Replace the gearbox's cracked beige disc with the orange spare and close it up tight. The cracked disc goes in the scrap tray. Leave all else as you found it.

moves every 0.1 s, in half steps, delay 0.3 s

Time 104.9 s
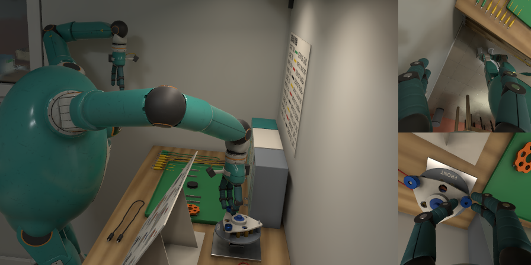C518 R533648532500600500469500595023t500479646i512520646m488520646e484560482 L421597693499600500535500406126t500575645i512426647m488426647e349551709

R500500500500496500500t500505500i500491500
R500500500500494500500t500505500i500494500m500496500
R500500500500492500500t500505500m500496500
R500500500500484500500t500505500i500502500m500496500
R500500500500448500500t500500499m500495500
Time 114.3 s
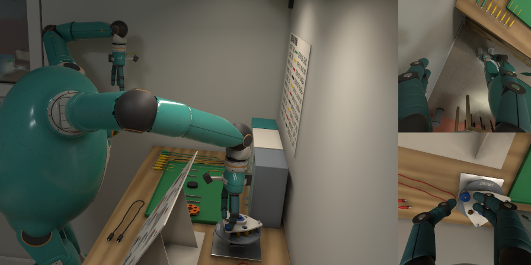C518 R530643507500600500490500600030t500476646i512524647m488523647e471560469 L421597693499600500535500406126t500575645i512426647m488426647e349552709

R500498498500472500500
R498500499500478500500
R498500500500488500500
hold
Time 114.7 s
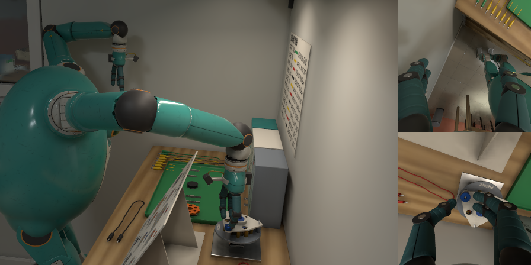C518 R530643507500600500476500597030t500476646i512524647m488523647e470560469 L421597693499600500535500406126t500575645i512426647m488426647e349552709

hold
hold
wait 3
R500512500t500503499i500498499m500498499
R500524500500498500500t500507498i500494499m500495499
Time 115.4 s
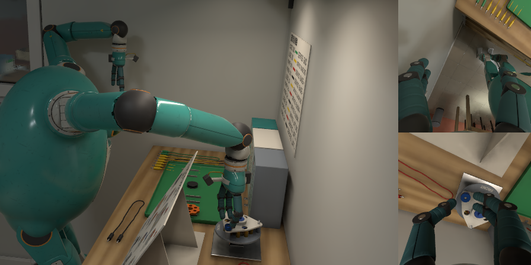C518 R530643507500600500470500596030t500476646i512524647m488523647e470560468 L421597693499600500535500406126t500575645i512426647m488426647e349552709

R500526498t500503499i500497499m500498499
R500518498t500507498i500495499m500495499
R500510500t500497501i500501501m500501501
hold
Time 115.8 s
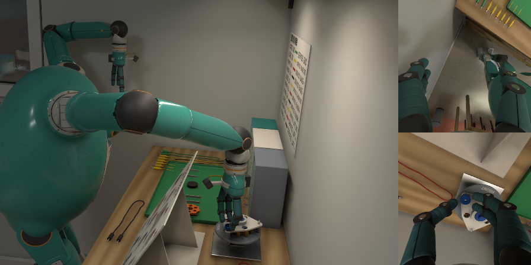C518 R530647507500600500470500595022t500481644i512520646m488520646e471561469 L421597693499600500535500406126t500575645i512426647m488426647e349552709

Ri500502501
hold
Rt500504500i500495500m500496500
R500500500500496500500t500510500m500495500
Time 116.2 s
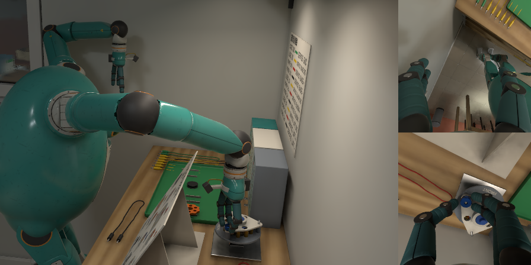C518 R530648507500600500470500595025t500478645i512520647m488520647e472561469 L421597693499600500535500406126t500575645i512426647m488426647e349552709

R500500500500494500500i500494500m500495500
R500500500500492500500t500505500i500494500m500495500
R500500500500492500500t500499500i500499500m500495500
R500500500500492500500t500504498i500496498m500497499
R500500500500486500500t500512495i500492496m500494497e501494506
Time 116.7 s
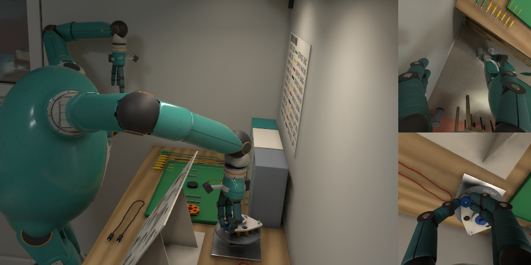C518 R530648507500600500467500594014t500485646i512516647m488516647e472561469 L421597693499600500535500406126t500575645i512426647m488426647e349552709

R502500500500450500500t500518492i500488495m500490495
R502500501500412500500t500514495i500491497m500492497
R501500504500394500500i500491497
R501498504500390500500t500513495i500490497m500491497
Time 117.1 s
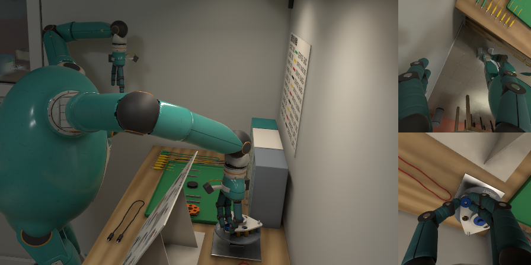C518 R530648507500600500456500590012t500485645i512515646m488515647e472561469 L421597693499600500535500406126t500575645i512426647m488426647e349552709

R499498504500390500500t500515493i500489496m500489496
R499500504500390500500t500517492i500487495m500488495
R499500504500388500500e499496504
R497500503500388500500
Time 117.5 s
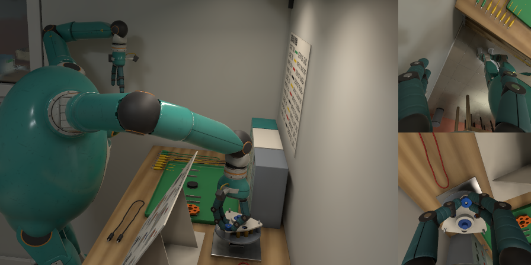C518 R530648507500600500405500532012t500486645i512515647m488515646e472562469 L421597693499600500535500406126t500575645i512426647m488426647e349552709

R497498503500390500500
R497500503500390500500
R496500501500390500500
R496498501500390500500
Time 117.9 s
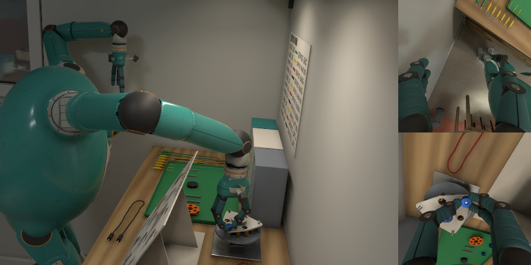C518 R530648508500600500413500451011t500486645i512515646m488514646e472561470 L421597693499600500535500406126t500575645i512426647m488426647e349552709

R496500499500390500500
R496500499500390500500e499498502
R495498497498390500500
R495500497498390500500
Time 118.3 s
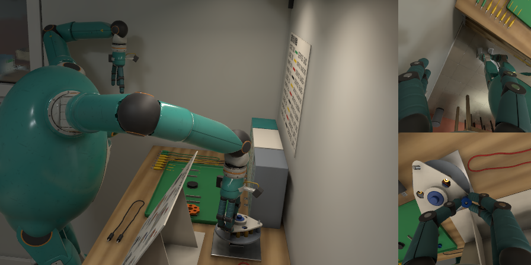C518 R530648509500600500477500403011t500486645i512515646m488514646e472562469 L421597693499600500535500406126t500575645i512426647m488426647e349552709

R497500497500390500500
R497498497500390500500
R499500496500390500500
R499500496500390500500e498498500
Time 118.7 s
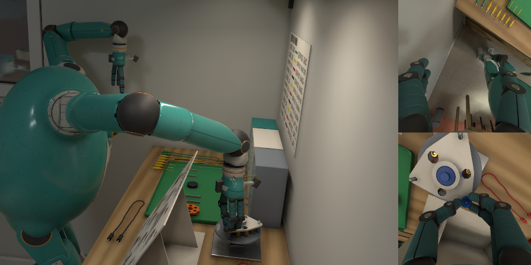C518 R529648508500600500556499417011t500486645i512515646m488514646e471562469 L421597694499600500535500406126t500575645i512426647m488426647e349552709

R501498496498392500500
R501500496498398500500
R501500496500436500500
R501500498500478500500
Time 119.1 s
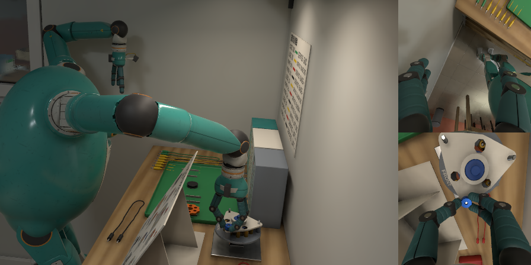C518 R529648508500600500599500485011t500486645i512515646m488514646e471562468 L421597693499600500535500406126t500575645i512426647m488426647e349551709

hold
R501500498500500500500
hold
hold
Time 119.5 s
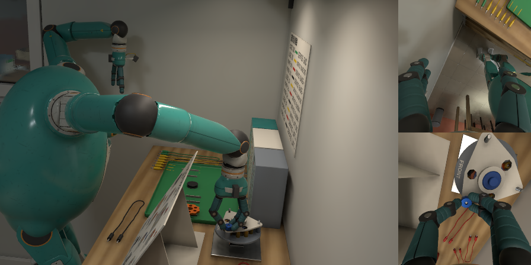C518 R529648508500600500597500524011t500486645i512515646m488514646e471562468 L421597694499600500535500406126t500575645i512426647m488426647e349551709

R502500500500506500500t500513495i500490497m500491497
R502500500500516500500t500504498i500497499m500497499
R500500500500552500500t500499500i500501500m500501500
R500500500500590500500t500498500i500502500m500502500
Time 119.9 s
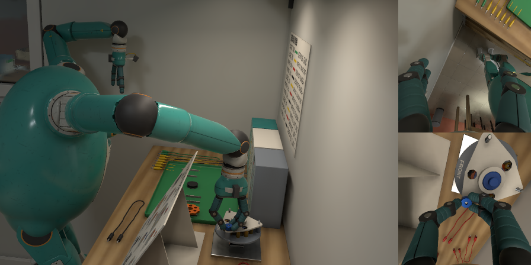C518 R529648508500600500597500524011t500486645i512515646m488514646e471562468 L421597694499600500535500406126t500575645i512426647m488426647e349551709

R500500500500608500500t500497500i500503500m500503500e501496504
R500500502500610500500t500496500i500504500m500504500
R501500504500612500500m500503500
R501502504500612500500t500497500
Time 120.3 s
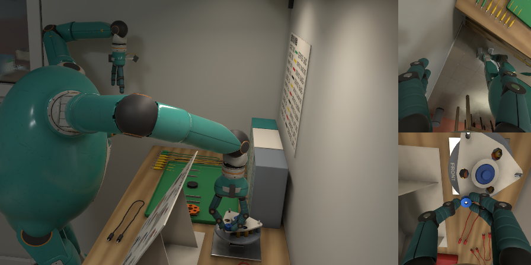C518 R529648508500600500597500476015t500484646i512517647m488516647e471562468 L421597693499600500535500406126t500575645i512426647m488426647e349551709

R502500501500612500500
R502500501500610500500e503494503 Le500500498
R502500501500610500500
R502498501500610500500
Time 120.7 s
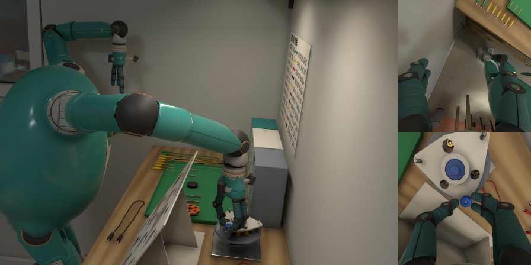C518 R529648508500600500547500412022t500480646i512520647m488519647e471562469 L421597693499600500535500406126t500575645i512426647m488426647e349551709

R502500500500612500500
R502500500500612500500
R502500500500612498500
R502500500500612500500e499496502
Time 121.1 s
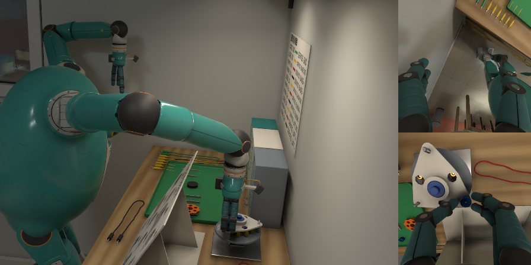C518 R530648508500600500467500406023t500479646i512520647m488520647e472562469 L421597693499600500535500406126t500575645i512426647m488426647e349551709

R501500498500612500500
R501500498500610500500
R500502498500610500500
R500500498500612500500
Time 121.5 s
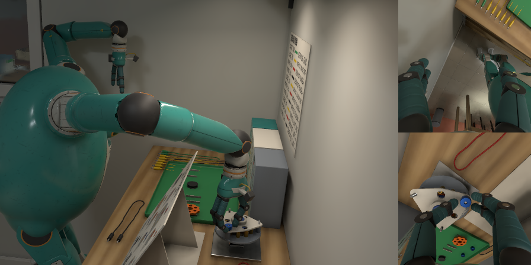C518 R530648508500600500407500462023t500479646i512520647m488520647e472561469 L421597693499600500535500406126t500575645i512426647m488426647e349551709

R500498498500612500500e499492502 Le502500500
R500500498500612500500
R500500500500610500500
R497500497500604500500
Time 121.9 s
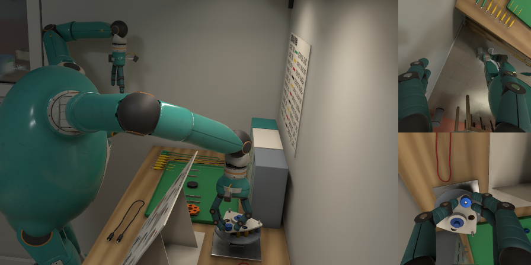C518 R530648508500600500410500544023t500479646i512520647m488520647e472561469 L421597693499600500535500406126t500575645i512426647m488426647e349551709

R500500498500566500500
R500500500
hold
R500500500500500500500
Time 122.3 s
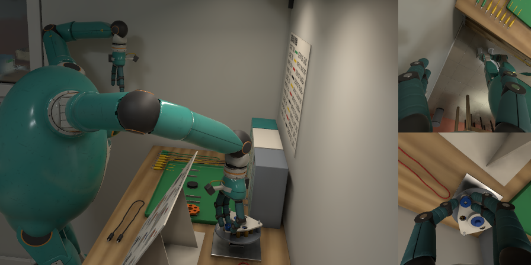C518 R530648507500600500466500594023t500479646i512520647m488520647e472561469 L421597693499600500535500406126t500575645i512426647m488426647e349551709

hold
hold
R500500500500496500500t500506500i500494500m500495500
R500500500500494500500
R500500500500492500500m500495500
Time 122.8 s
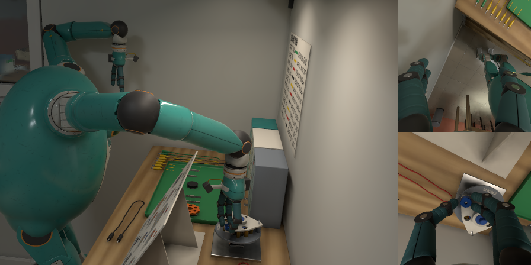C518 R530648507500600500470500595023t500479646i512520647m488520647e472561469 L421597693499600500535500406126t500575645i512426647m488426647e349551709

R500500500500484500500t500505500i500494500m500495500
R500500500500450500500t500502499i500498499m500499500
R502500501500412500500t500506498i500495498m500497499
R502500501500392500500t500510495i500492496m500494497
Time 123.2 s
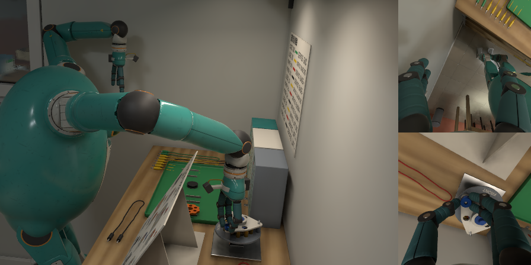C518 R530648507500600500462500593014t500484646i512516647m488515647e472561469 L421597693499600500535500406126t500575645i512426647m488426647e349551709

R500500502500388500500t500512495i500491496m500492497e501498504
R500500502500390500500
R501498504500390500500i500491497m500492497
R499498502500388500500
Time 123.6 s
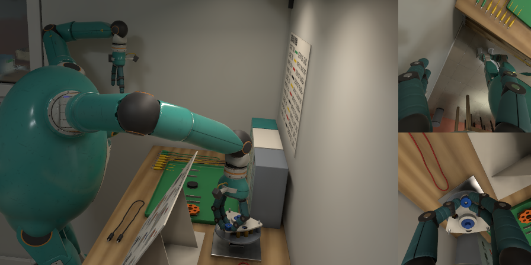C518 R530648507500600500410500543012t500485645i512515647m488514646e472561469 L421597693499600500535500406126t500575645i512426647m488426647e349551709

R499498502500390500500
R499500502500390500500e498498500
R497500503500388500500
R497498503500388500500
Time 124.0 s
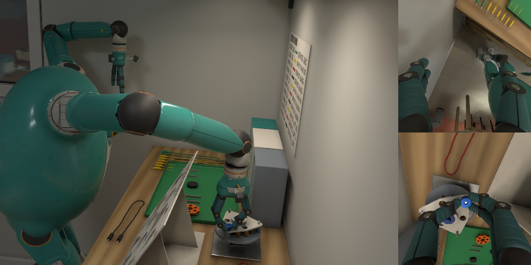C518 R530648508500600500407500463012t500485645i512515647m488514646e472562469 L421597693499600500535500406126t500575645i512426647m488426647e349551709

R496500501500390500500
R496500501500390500500
R496498499500388500500e496498501
R496498499500388500500
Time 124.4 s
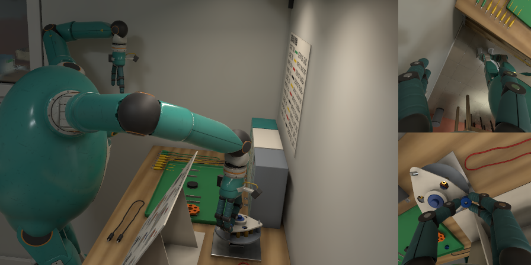C518 R530648508500600500465500406012t500485645i512515647m488514646e472562469 L421597693499600500535500406126t500575645i512426647m488426647e349551709

R498500499500390500500
R497500497500390500500
R497498497500390500500
R497498497498388500500e496496501
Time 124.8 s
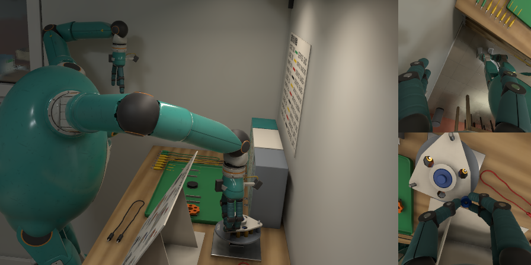C518 R529648508500600500546500411012t500486645i512515647m488514646e471562469 L421597693499600500535500406126t500575645i512426647m488426647e349551709

R499500496498388500500
R499500496500390500500
R499500496500398500500
R501500498500436500500
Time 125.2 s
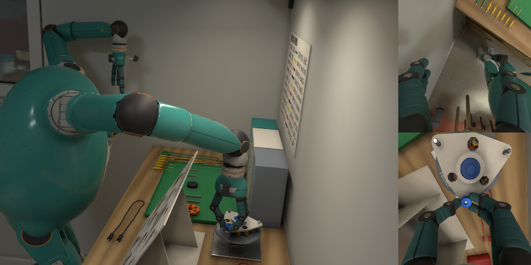C518 R529648508500600499597500475012t500485645i512515647m488514646e471562469 L421597693499600500535500406126t500575645i512426647m488426647e349551709

R500500498500476500500
hold
hold
R500500500500504502500t500508497i500493498m500494498
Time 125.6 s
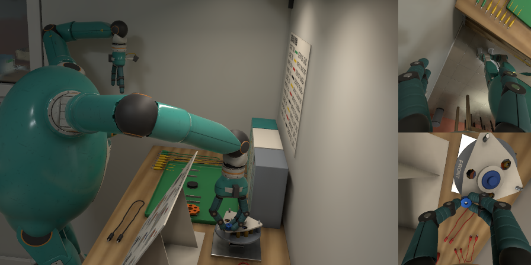C518 R529648508501600500597499524012t500486645i512515647m488514646e471562468 L421597693499600500535500406126t500575645i512426647m488426647e349551709

R500500500500514502500t500503499i500498499m500498499
R500500500500552500500t500499500i500501500m500501500
R500500500500590500500t500498500i500502500m500502500
R500500502500608500500t500497500i500503500m500503500e499494506
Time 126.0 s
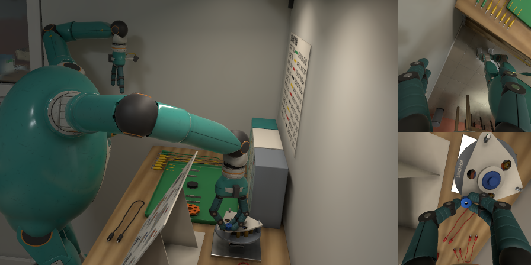C518 R529648508500600500598500520012t500485645i512515647m488515646e471562468 L421597693499600500535500406126t500575645i512426647m488426647e349551709

R500500502500612500500t500496500i500504500m500504500
R501498504500612500500t500496500i500504500m500503500
R500500502500610500500i500502500
R502500501500612500500
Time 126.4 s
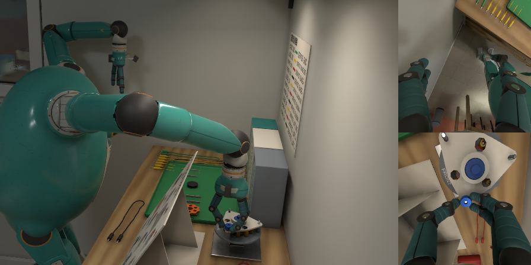C518 R529648508500600500585500448019t500482646i512518647m488518646e471562469 L421597693499600500535500406126t500575645i512426647m488426647e349551709

R502500501500612500500
R502500501500610500500m500501500
R502500501500610500500e501496504
R502500501500612500500
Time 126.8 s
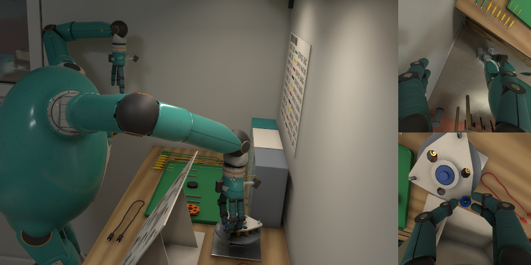C518 R529648508500600500518500402023t500479646i512520647m488519646e471562469 L421597693499600500535500406126t500575645i512426647m488426647e349551709

R502500501500612500500
R502502500500610500500
R501500498500610500500
R501498498500612500500e500494502
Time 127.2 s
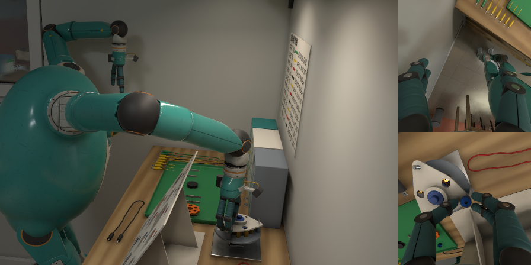C518 R530648508500600500439500421024t500479646i512520647m488520647e472562469 L421597693499600500535500406126t500575645i512426647m488426647e349551709

R501498498500612500500
R501500498500612500500
R497506497500612500500
R500498498500612500500
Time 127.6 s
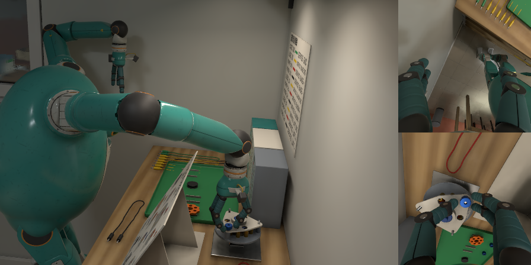C518 R530647508500600500400500492024t500479646i512520647m488520647e472561469 L421597693500600500535500406126t500575645i512426647m488426647e349550709

R500498498500610500500
R500500498500610500500e500494502 Le500500498
R500500498500604500500
R500500500500566500500
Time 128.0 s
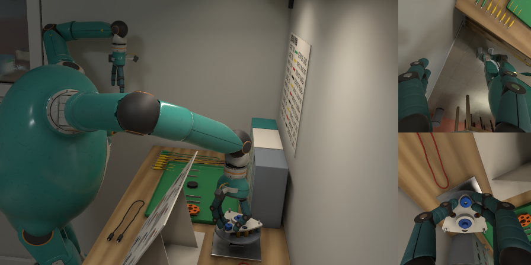C518 R530648507500600500428500569024t500479646i512520647m488520647e472561469 L421597693499600500535500406126t500575645i512426647m488426647e349551709

hold
hold
hold
R500500500500500500500
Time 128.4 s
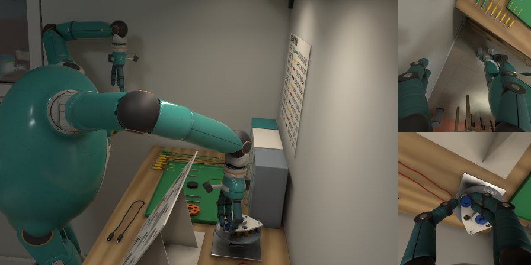C518 R530648507500600500470500595024t500479646i512520647m488520647e472561469 L421597693499600500535500406126t500575645i512426647m488426647e349551709

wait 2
R500500500500496500500t500505500i500494500m500495500
R500500500500494500500
R500500500500492500500t500505500i500494500m500495500
R500500500500484500500t500505500i500494500m500495500
R500500500500450500500t500501500i500499499m500495500
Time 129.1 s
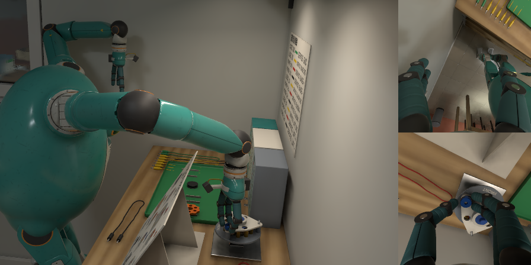C518 R530648507500600500468500595020t500481646i512518647m488518647e472561469 L421597693499600500535500406126t500575645i512426647m488426647e349551709

R502500501500412500500t500502499i500497499m500499500
R502500501500394500500t500507497i500494497m500497498
R502500501500390500500t500511496i500491497m500495497
R500500502500388500500t500512495i500489496m500493497e500496502 Le500500498
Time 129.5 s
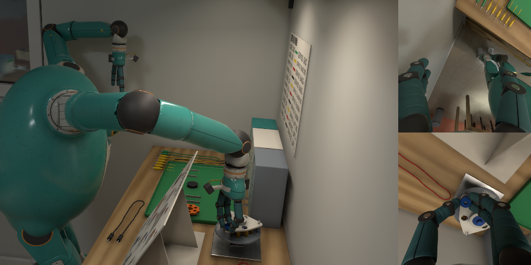C518 R530648507500600500443500582014t500484646i512516647m488514647e472561469 L421597693499600500535500406126t500575645i512426647m488426647e349551709

R500498502500388500500m500492497 Le502508501
R499498502500390500500
R499498502500390500500t500510496
R499498502500388500500i500491497
